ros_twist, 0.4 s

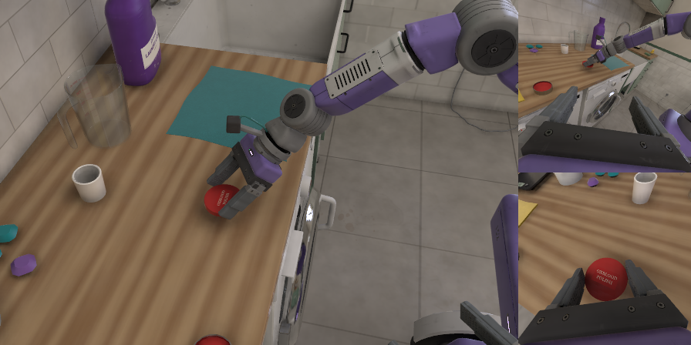R 676 -26 53, 60 38 -70, 53 -85 0, 73. L 328 252 201, 58 -76 -28, -78 -62 9, 94. Camera 467 568 765, 16 -68 -72, -97 -22 0

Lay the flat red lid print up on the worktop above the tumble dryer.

right_twist: {linear: {x: 0.064, y: -0.044, z: 0.015}, angular: {x: 0.00, y: 0.01, z: -0.07}}
right_gripper: {position: 0.063}
left_twist: {linear: {x: 0.000, y: 0.000, z: 0.000}, angular: {x: 0.00, y: 0.00, z: 0.00}}
left_gripper: {position: 0.094}
